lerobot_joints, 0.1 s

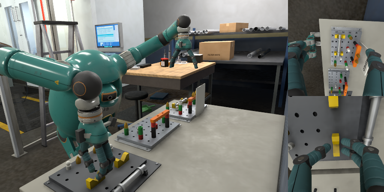R joints 128 91 -114 90 109 -75 19, 512 -439 49, 0 -1 -100, 100 0 0, 22, tips 0 -20 146, 12 19 147, -12 19 147. L joints 137 97 -86 109 -63 104 43, 416 333 226, 0 0 -100, 100 -1 0, 126, tips 0 75 145, 12 -74 147, -12 -74 147. Torso joints 406. Base. Camera 908 -757 390, -56 78 -27, 82 57 -4
{"right_j1.pos": 128.4, "right_j2.pos": 91.1, "right_j3.pos": -114.3, "right_j4.pos": 90.4, "right_j5.pos": 108.7, "right_j6.pos": -75.5, "right_j7.pos": 19.2, "right_grip.pos": 17, "right_thumb_x.pos": 0.0, "right_thumb_y.pos": -19.8, "right_thumb_z.pos": 145.6, "right_index_x.pos": 11.5, "right_index_y.pos": 18.8, "right_index_z.pos": 146.7, "right_middle_x.pos": -11.5, "right_middle_y.pos": 18.9, "right_middle_z.pos": 146.8, "left_j1.pos": 137.0, "left_j2.pos": 97.0, "left_j3.pos": -85.8, "left_j4.pos": 109.2, "left_j5.pos": -63.3, "left_j6.pos": 104.2, "left_j7.pos": 43.1, "left_grip.pos": 100, "left_thumb_x.pos": 0.0, "left_thumb_y.pos": 75.1, "left_thumb_z.pos": 145.4, "left_index_x.pos": 11.5, "left_index_y.pos": -74.0, "left_index_z.pos": 146.6, "left_middle_x.pos": -11.5, "left_middle_y.pos": -74.0, "left_middle_z.pos": 146.6, "t1.pos": 406.4, "forward.pos": 0.0, "left.pos": 0.0, "turn_left.pos": 0.0}

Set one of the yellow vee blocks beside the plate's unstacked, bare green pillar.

{"right_j1.pos": 128.3, "right_j2.pos": 91.1, "right_j3.pos": -114.3, "right_j4.pos": 90.5, "right_j5.pos": 108.6, "right_j6.pos": -75.3, "right_j7.pos": 19.3, "right_grip.pos": 17, "right_thumb_x.pos": 0.0, "right_thumb_y.pos": -19.9, "right_thumb_z.pos": 145.6, "right_index_x.pos": 11.5, "right_index_y.pos": 18.6, "right_index_z.pos": 146.6, "right_middle_x.pos": -11.5, "right_middle_y.pos": 19.0, "right_middle_z.pos": 146.7, "left_j1.pos": 137.0, "left_j2.pos": 97.0, "left_j3.pos": -85.8, "left_j4.pos": 109.2, "left_j5.pos": -63.3, "left_j6.pos": 104.2, "left_j7.pos": 43.1, "left_grip.pos": 100, "left_thumb_x.pos": 0.0, "left_thumb_y.pos": 75.1, "left_thumb_z.pos": 145.4, "left_index_x.pos": 11.5, "left_index_y.pos": -74.0, "left_index_z.pos": 146.6, "left_middle_x.pos": -11.5, "left_middle_y.pos": -74.0, "left_middle_z.pos": 146.6, "t1.pos": 406.3, "forward.pos": 0.0, "left.pos": -0.1, "turn_left.pos": 0.0}
